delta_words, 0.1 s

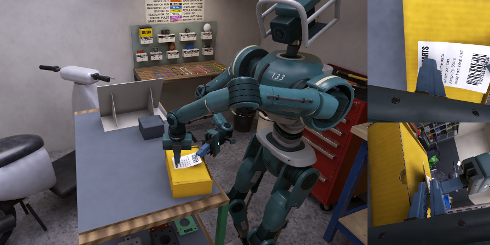R 69 644 876, -64 11 -76, -14 -99 -2, 6. L -22 651 850, 0 100 9, 100 0 0, 0. Base. Camera 1596, 0 49 87, 100 -1 0

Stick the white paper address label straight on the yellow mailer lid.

R right 11 up 2 away 6 tipaway 0 open 2 L down 2 tipaway 0 B500500500
